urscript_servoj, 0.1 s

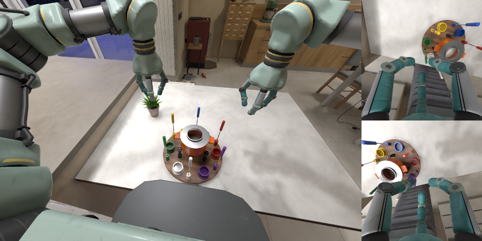R joints 117 37 -100 100 -105 114 -20, 477 -181 378, -1 0 -100, -71 -71 1, 34, tips 0 -25 146, 21 13 147, -21 12 147. L joints 115 36 -95 98 -109 119 -23, 483 178 388, 0 0 -100, 71 -71 0, 34, tips 0 25 147, 22 -12 147, -21 -12 147. Torso joints 431. Base. Camera 105 13 667, 68 11 -73, 16 -99 0
servoj([2.0362, 0.6459, -1.7382, 1.7484, -1.8369, 1.9876, -0.3576]) # right
rq_move(195) # right
set_thumb([0.000, -0.025, 0.146]) # right
set_index([0.021, 0.013, 0.147]) # right
set_middle([-0.021, 0.012, 0.147]) # right
servoj([2.0030, 0.6295, -1.6635, 1.7133, -1.9073, 2.0774, -0.4015]) # left
rq_move(194) # left
set_thumb([0.000, 0.025, 0.147]) # left
set_index([0.022, -0.012, 0.147]) # left
set_middle([-0.021, -0.012, 0.147]) # left
set_torso([0.431])
set_base([0.000, 0.000, 0.0000])

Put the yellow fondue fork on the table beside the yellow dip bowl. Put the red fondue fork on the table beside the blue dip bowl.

servoj([1.9344, 0.5582, -1.7424, 1.6625, -1.8746, 1.9036, -0.3183]) # right
set_index([0.022, 0.012, 0.147]) # right
set_middle([-0.022, 0.012, 0.147]) # right
servoj([1.8986, 0.5401, -1.6721, 1.6196, -1.9483, 1.9866, -0.3674]) # left
rq_move(193) # left
set_index([0.022, -0.013, 0.147]) # left
set_middle([-0.022, -0.012, 0.147]) # left
set_base([0.000, 0.000, 0.0002])
